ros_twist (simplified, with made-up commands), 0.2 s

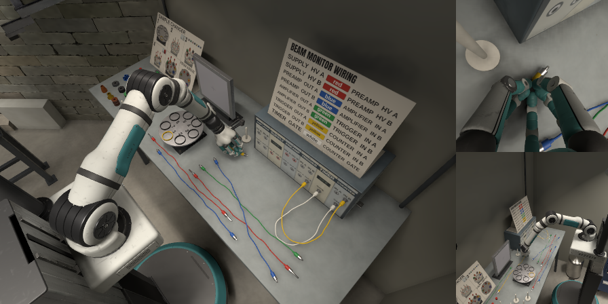R 646 117 20, 23 -48 -85, -97 -18 -16, 10, tips 0 -13 147, 12 -4 146, 8 11 147, -8 11 146, -10 -5 145. Base. Camera 186 -435 1064, 34 46 -82, 74 -67 -7

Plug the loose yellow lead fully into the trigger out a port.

twist: {linear: {x: -0.033, y: 0.010, z: 0.000}, angular: {x: 0.00, y: -0.01, z: 0.41}}
gripper: {position: 0.010}
thumb: {thumb_x: 0.000, thumb_y: 0.000, thumb_z: 0.000}
index: {index_x: 0.000, index_y: 0.000, index_z: 0.000}
middle: {middle_x: 0.000, middle_y: 0.000, middle_z: 0.000}
ring: {ring_x: 0.000, ring_y: 0.000, ring_z: 0.000}
little: {little_x: -0.004, little_y: 0.001, little_z: 0.005}
cmd_vel: {linear: {x: 0.000, y: 0.000}, angular: {z: 0.00}}
